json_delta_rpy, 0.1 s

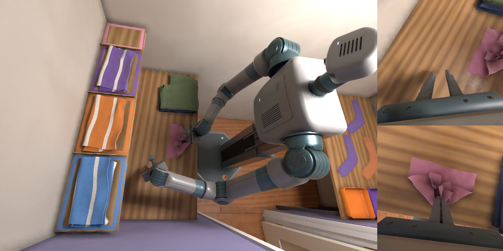R 392 1 40, 19 0 -98, 3 -100 1, 3. L 620 192 96, 20 -32 -93, -85 -53 0, 34. Base. Camera 584 338 1202, -16 -35 -92, -98 -1 17

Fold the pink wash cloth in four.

{"right": {"position": {"x": 1.0, "y": -0.1, "z": 5.2}, "rotation": {"roll": 0.2, "pitch": -0.5, "yaw": -1.0}, "grip": 0.22}, "left": {"position": {"x": -2.4, "y": -1.6, "z": -0.2}, "rotation": {"roll": 0.0, "pitch": 0.1, "yaw": -1.0}}}
